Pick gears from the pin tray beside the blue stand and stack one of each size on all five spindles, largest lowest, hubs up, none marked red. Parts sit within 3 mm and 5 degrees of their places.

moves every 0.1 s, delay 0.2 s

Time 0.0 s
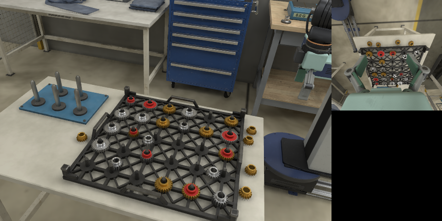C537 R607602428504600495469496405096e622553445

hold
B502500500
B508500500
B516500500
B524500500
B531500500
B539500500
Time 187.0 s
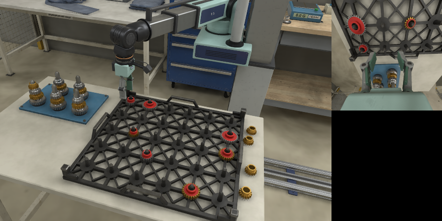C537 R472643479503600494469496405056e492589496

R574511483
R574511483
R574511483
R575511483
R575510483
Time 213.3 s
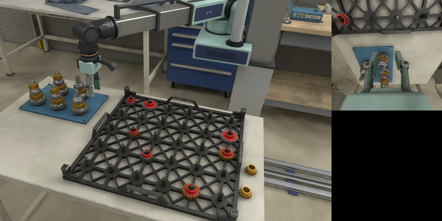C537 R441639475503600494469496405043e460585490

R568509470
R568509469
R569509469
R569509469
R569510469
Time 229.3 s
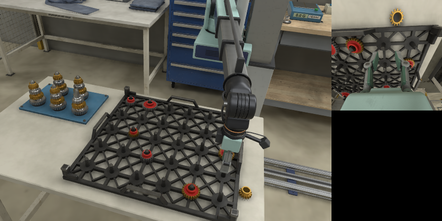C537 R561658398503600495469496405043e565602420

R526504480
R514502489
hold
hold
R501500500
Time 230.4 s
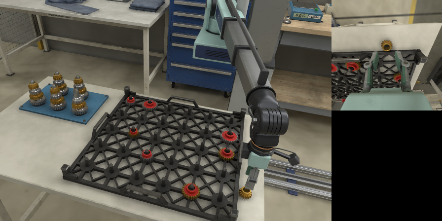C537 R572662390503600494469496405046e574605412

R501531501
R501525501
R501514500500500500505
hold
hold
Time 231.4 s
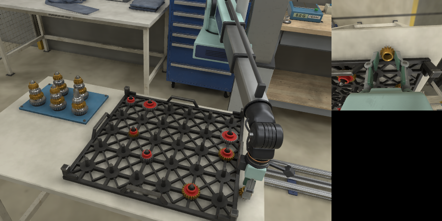C537 R572673390503600494469496405028e575615412

hold
R500499500
R500493500
R500484500
R500470500
R500459500
R500459500
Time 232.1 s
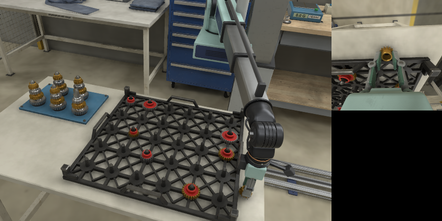C537 R572670390503600495469496405028e575611412

R499466501
R499479500
hold
R500496500
hold
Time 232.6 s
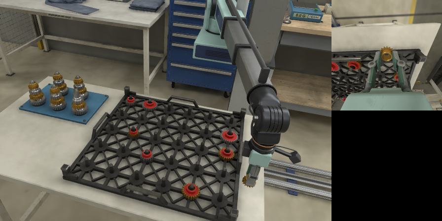C537 R572657390503600494469496405028e574601412

hold
R495499503
R488498508
R474495516
R461493524
R449491531
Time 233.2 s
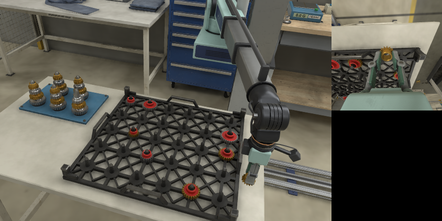C537 R569656392503600495469496405028e572600414

R440490536
R436490539
R435489541
R435489542
R435489542
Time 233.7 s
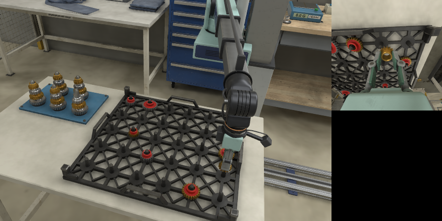C537 R546653406504600494469496405028e552597428

R434489542
R434489542
R434489543
R435489543
R435489543
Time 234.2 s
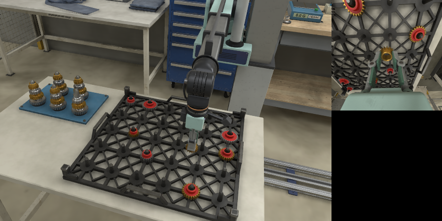C537 R520648422504600494469496405028e529593443

R434489542
R434489542
R434489542
R435489542
R435490541
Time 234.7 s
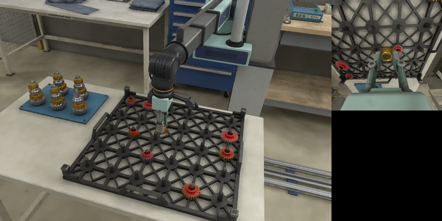C537 R494644439504600494469496405028e507589459

R435490541
R434490542
R434489543
R433489543
R433489542
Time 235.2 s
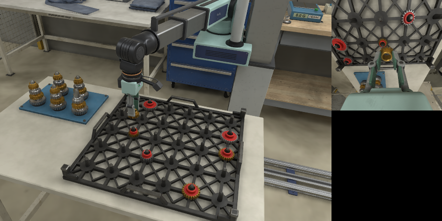C537 R471641453504600494469496405028e484586473

R433489542
R434489542
R434488543
R434489543
R434490543
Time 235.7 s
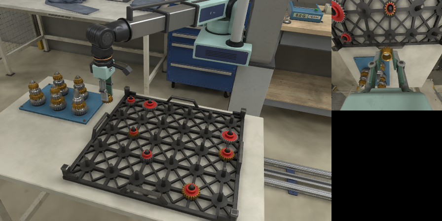C537 R442636472504600494469496405028e461582487

R437493541
R441497539
R453507531
R466516522
R481522513
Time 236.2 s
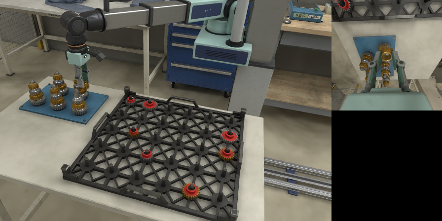C537 R420633486504600494469496405028e439580500

R491522506
R497521503
R499520500
R500520500
R500520499
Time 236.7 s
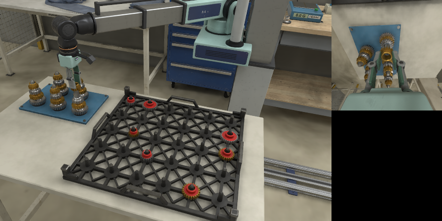C537 R413642491503600495469496405028e435588503

R500519500
R500516500
hold
R500505500
hold
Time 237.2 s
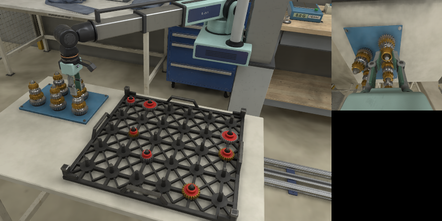C537 R413649490503600494469496405028e435594503

hold
R500502500500500500515
hold
hold
hold
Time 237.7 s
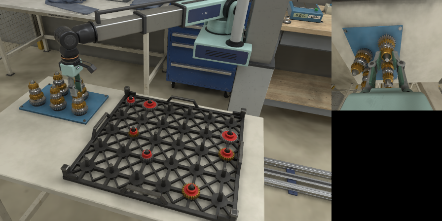C537 R413650490503600494469496405041e435594503

R500497500
R500492500
R500482500
R500470500
R504459503500500500527
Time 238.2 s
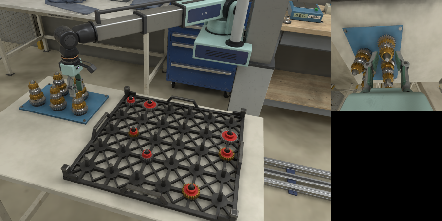C537 R413648490503600494469496405043e435593503

R511453508
R519454514
R525458519
R525466519
R521475516
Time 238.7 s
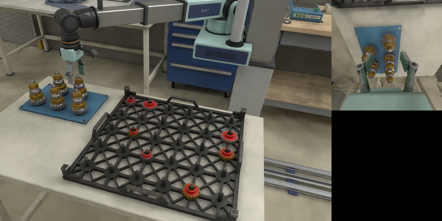C537 R419629495503600494469495405070e439578506

R514484510
hold
hold
hold
hold
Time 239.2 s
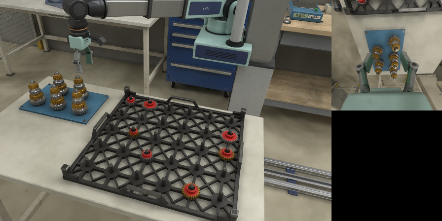C537 R424624498503600494469496405070e445572510

hold
hold
hold
hold
hold
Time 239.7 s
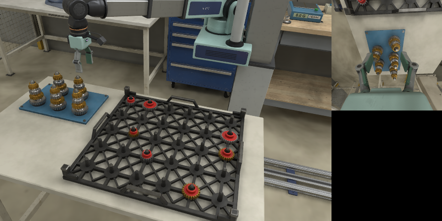C537 R424624498503600494469496405070e445572510

hold
hold
hold
hold
hold
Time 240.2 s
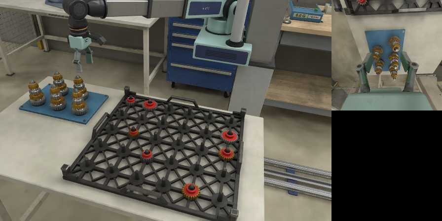C537 R424624498503600494469496405070e445572510

done
